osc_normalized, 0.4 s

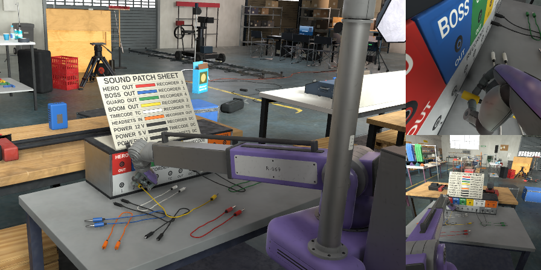R 873 236 42, 42 31 -85, 14 -95 -28, 0, tips 18 36 105, 19 58 104, 7 33 70, -8 29 65, -17 31 57. Base. Camera -653 910 751, 81 -52 -28, -53 -85 4

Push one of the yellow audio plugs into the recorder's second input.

[0.042, 0.014, 0.009, 0.000, 0.000, 0.000, 1.00, 0.000, 0.000, 0.000, 0.000, 0.000, 0.000, 0.000, 0.000, 0.000, 0.000, 0.000, 0.000, 0.000, 0.000, 0.000, 0.000, 0.000, 0.000]
